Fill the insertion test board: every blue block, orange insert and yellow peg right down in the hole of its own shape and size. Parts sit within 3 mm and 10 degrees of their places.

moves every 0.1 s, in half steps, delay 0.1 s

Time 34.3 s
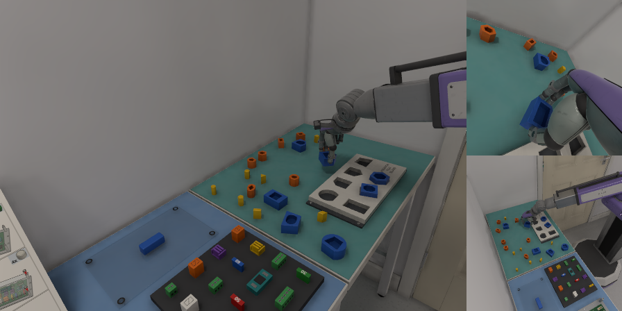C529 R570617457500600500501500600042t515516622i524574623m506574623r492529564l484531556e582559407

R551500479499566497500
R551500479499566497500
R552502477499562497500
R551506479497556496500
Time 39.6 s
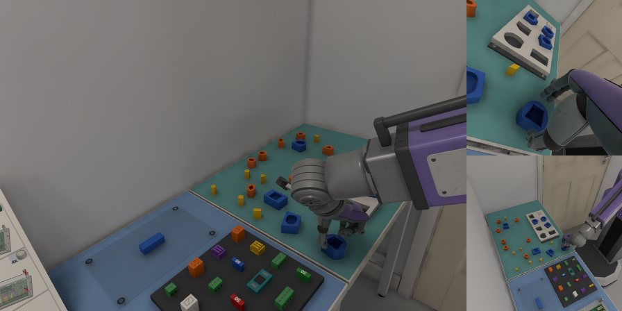C529 R550624372500600500583500556057t515511622i523583623m506584623r492532578l482532570e548562344

R500514500t500503500i500498500m500498500l500500501
Rt500498500i500502500m500501500
R502500501t500499500
hold
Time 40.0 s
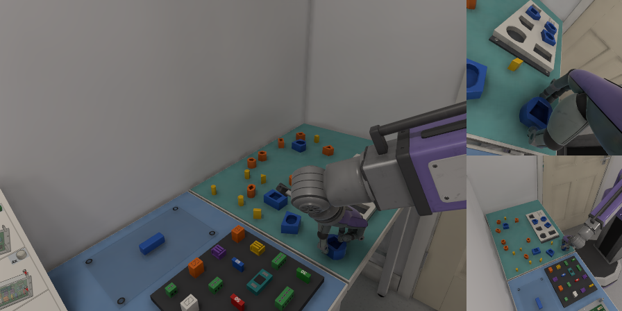C529 R549627372500600499583500556050t515515622i523580623m506581623r491532578l482532570e548565344

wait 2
Ri500498500m500499500
Rt500503500i500495500m500496500
Ri500495500
Rt500503500i500495500m500496500
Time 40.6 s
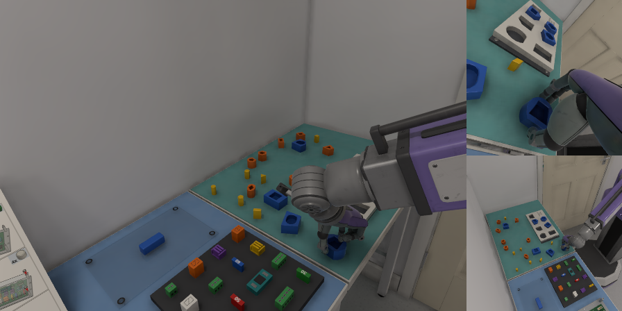C529 R550627372500600499583500556047t516516622i523578623m506579622r491532578l482532571e548565344

Rt499502500i500495500m500496500
Rt499502500i501500500m500496500
Rt500498500i500501500m500496500
Rt500501500i500499500m500501500
Rt501511498i499493499m500496499r500499497l501500499
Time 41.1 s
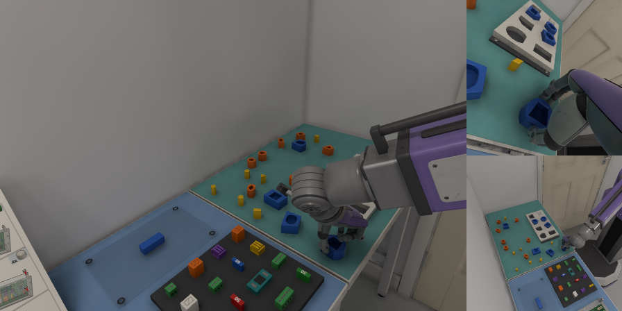C529 R550627372500600499583501556046t515515622i524576623m506575623r491532578l482532571e548565344

Rt502521496i499489499m500492498r501499496l502499496
Rt502526493i499486498m500487496
Rr500499496l502499496
R502492501t502525493i498485497m500486496r500499496l502499496
